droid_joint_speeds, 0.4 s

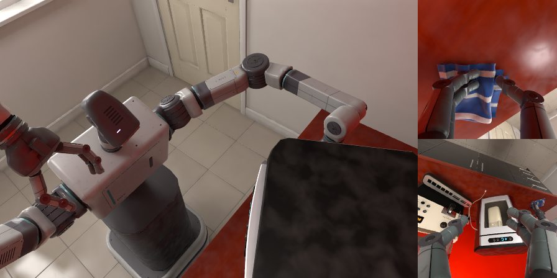R joints 167 45 -63 107 135 -115 -24, 339 -160 1362, 47 17 -87, -34 94 0, 69, tips 0 -44 146, 12 43 146, -12 43 147. L joints 132 66 -111 76 -78 97 -127, 614 459 931, -5 -4 -100, -72 -70 6, 28, tips 0 23 146, 12 -22 147, -12 -22 147. Torso joints 127. Camera 763 -191 1868, -46 42 -78, 75 65 -9

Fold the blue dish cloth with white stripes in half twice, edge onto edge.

[0.00, 0.00, 0.00, 0.00, 0.00, 0.00, 0.00, 0.45, 0.000, 0.000, 0.000, 0.000, 0.000, 0.000, 0.000, 0.000, 0.000, -0.02, -0.02, 0.00, -0.06, 0.00, 0.00, -0.04, 0.91, 0.000, -0.012, 0.000, 0.000, 0.013, -0.001, 0.000, 0.013, -0.001, 0.000]
